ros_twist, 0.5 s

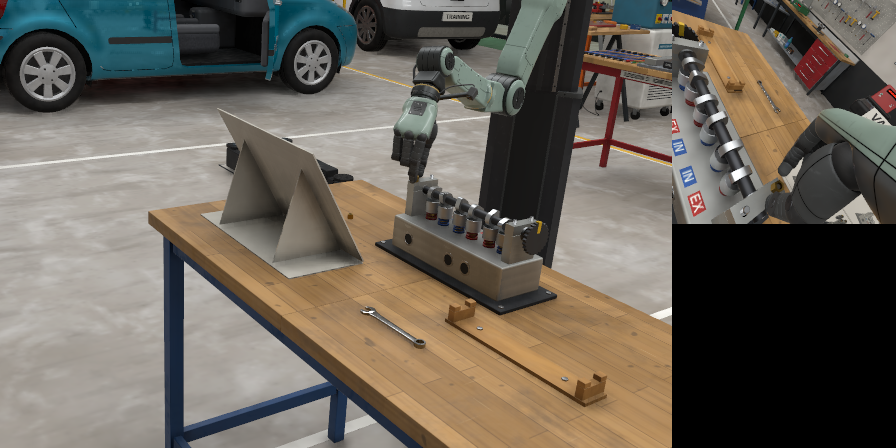R 673 -253 1045, 0 0 -100, 99 -17 0, 14, tips 20 32 149, 20 78 150, 7 53 89, -13 49 80. Base. Camera 2388 -60 1549, -92 -20 -35, -23 97 7

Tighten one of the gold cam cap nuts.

twist: {linear: {x: 0.000, y: 0.000, z: 0.000}, angular: {x: 0.00, y: 0.00, z: 0.00}}
gripper: {position: 0.015}
thumb: {thumb_x: -0.004, thumb_y: 0.010, thumb_z: 0.000}
index: {index_x: 0.000, index_y: 0.000, index_z: 0.000}
middle: {middle_x: 0.000, middle_y: 0.000, middle_z: 0.000}
ring: {ring_x: 0.000, ring_y: 0.000, ring_z: 0.000}
cmd_vel: {linear: {x: 0.000, y: 0.000}, angular: {z: 0.000}}
